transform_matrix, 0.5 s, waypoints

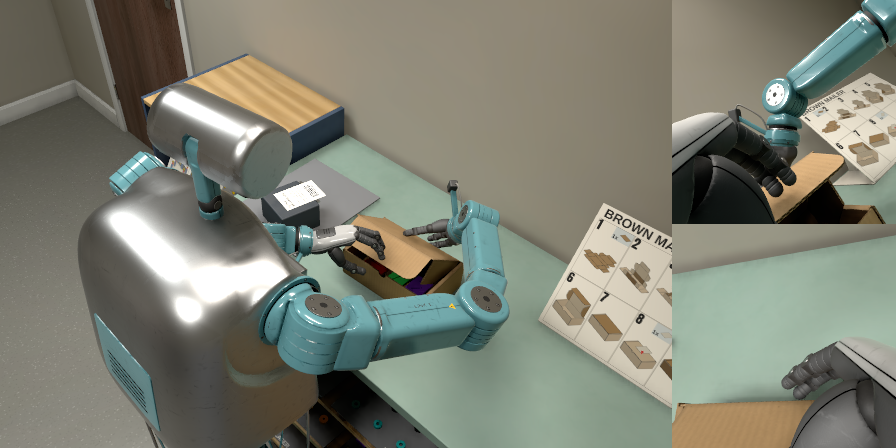R 570 -29 110, -35 78 -52, 75 -10 -65, 92, tips 15 -7 124, 21 100 125, 4 101 125. L 387 -39 162, 47 -52 -71, -67 32 -67, 39, tips 15 -20 124, 21 -74 126, 4 -74 125. Base. Camera -326 -693 1146, 51 54 -67, 73 -69 0
right matrix: 0.559 0.752 -0.350 0.570 0.622 -0.100 0.777 -0.029 0.549 -0.652 -0.523 0.110; gripper: 0.092; thumb: 0.015 -0.007 0.124; index: 0.021 0.100 0.125; middle: 0.004 0.101 0.125
left matrix: -0.574 -0.670 0.471 0.387 -0.795 0.317 -0.517 -0.039 0.197 -0.671 -0.715 0.162; gripper: 0.039; thumb: 0.015 -0.020 0.124; index: 0.021 -0.074 0.126; middle: 0.004 -0.074 0.125
base: 0.000 0.000 0.000

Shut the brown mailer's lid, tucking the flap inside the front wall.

right matrix: 0.559 0.752 -0.350 0.570 0.621 -0.100 0.777 -0.029 0.549 -0.652 -0.523 0.110; thumb: 0.015 -0.007 0.125; index: 0.021 0.101 0.125
left matrix: -0.577 -0.670 0.467 0.385 -0.793 0.323 -0.517 -0.043 0.195 -0.669 -0.718 0.122; thumb: 0.015 -0.019 0.124
